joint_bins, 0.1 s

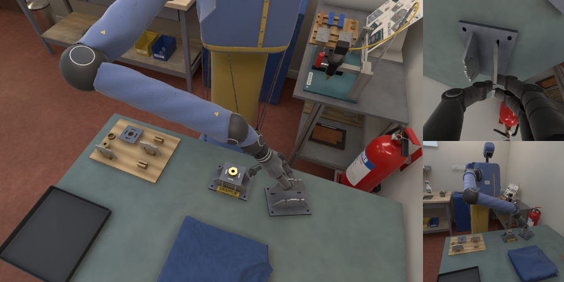R joints 83 27 -110 109 -31 -10 -28, 676 159 94, 10 62 -78, -97 -11 -21, 0, tips 0 -11 176, 15 10 178, -15 10 178. Torso joints 836. Camera 1109 -109 941, -58 -2 -81, -4 100 0

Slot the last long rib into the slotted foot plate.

127 128 128 128 128 128 128 0 128 128 128 128 128 128 128 128 128 128
